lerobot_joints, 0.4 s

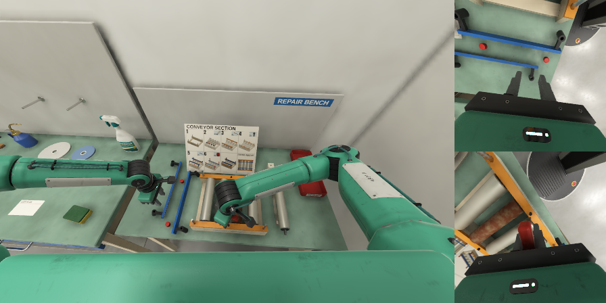R joints 65 19 -103 122 -121 86 46, 328 -2 1035, 0 0 -100, -87 49 1, 15. L joints 88 60 -125 124 66 -60 -24, 413 294 1032, 0 -1 -100, -100 7 -1, 37. Torso joints 886. Base. Camera 133 1 1673, 65 -1 -76, -1 -100 0
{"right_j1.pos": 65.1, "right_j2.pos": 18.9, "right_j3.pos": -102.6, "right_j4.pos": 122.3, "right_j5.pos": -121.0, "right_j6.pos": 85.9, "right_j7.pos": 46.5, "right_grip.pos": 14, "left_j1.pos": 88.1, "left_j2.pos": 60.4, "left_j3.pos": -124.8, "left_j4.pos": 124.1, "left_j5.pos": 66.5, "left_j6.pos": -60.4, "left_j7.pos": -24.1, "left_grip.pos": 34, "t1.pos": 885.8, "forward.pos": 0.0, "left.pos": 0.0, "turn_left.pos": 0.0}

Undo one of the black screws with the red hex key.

{"right_j1.pos": 57.2, "right_j2.pos": 20.3, "right_j3.pos": -94.7, "right_j4.pos": 122.5, "right_j5.pos": -124.7, "right_j6.pos": 92.9, "right_j7.pos": 97.2, "right_grip.pos": 0, "left_j1.pos": 88.1, "left_j2.pos": 60.4, "left_j3.pos": -124.8, "left_j4.pos": 124.0, "left_j5.pos": 66.4, "left_j6.pos": -60.4, "left_j7.pos": -24.1, "left_grip.pos": 34, "t1.pos": 886.3, "forward.pos": 0.0, "left.pos": 0.0, "turn_left.pos": 0.0}
